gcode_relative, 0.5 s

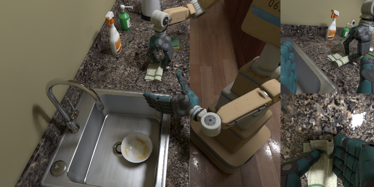R 413 -423 903, 0 1 -100, -64 77 1, 32, tips 0 -31 181, 43 27 184, 14 27 184, -14 27 184, -43 27 184. L 591 -169 991, 0 -99 -11, -97 -2 23, 156, tips 0 97 180, 43 -93 183, 14 -93 183, -14 -93 183, -43 -93 183. Camera 974 258 1650, -32 -56 -77, -81 58 -8

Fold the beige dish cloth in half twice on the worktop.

T1 G91 G1 X1.4 Y-2.1 Z-1.6 A-0.5 B-0.1 C0.0 S42.2
T1 M100 (thumb) 0.0 -7.1 0.3
T1 M100 (index) 0.0 5.0 -0.3
T1 M100 (middle) 0.0 5.0 -0.3
T1 M100 (ring) 0.0 5.0 -0.3
T1 M100 (little) 0.0 4.8 0.8
